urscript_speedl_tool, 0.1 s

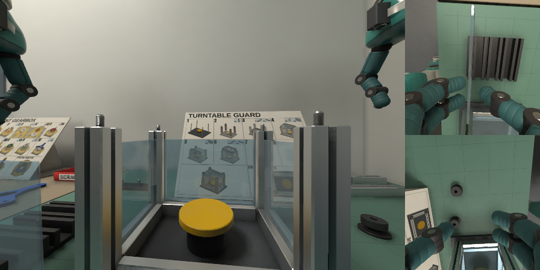R 303 -62 200, 1 100 0, -10 0 -100, 43, tips 0 -30 145, 12 30 146, -12 30 147. L -287 -30 169, 1 100 1, 10 -1 100, 15, tips 0 17 145, 12 -15 146, -12 -15 146. Base. Head 6 0. Camera 179, 0 0 100, 100 0 0

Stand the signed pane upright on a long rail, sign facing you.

speedl(in_tool([0.000, 0.000, 0.000, 0.00, 0.00, 0.00]), a=5) # right
rq_move(166) # right
set_thumb([0.000, 0.000, 0.000]) # right
set_index([0.000, 0.000, 0.000]) # right
set_middle([0.000, 0.000, 0.000]) # right
speedl(in_tool([0.006, -0.003, 0.088, 0.00, 0.00, 0.00]), a=5) # left
rq_move(225) # left
set_thumb([0.000, 0.000, 0.000]) # left
set_index([0.000, 0.000, 0.000]) # left
set_middle([0.000, 0.000, 0.000]) # left
set_base([0.000, 0.000, 0.00])
set_head([0.00, 0.00])
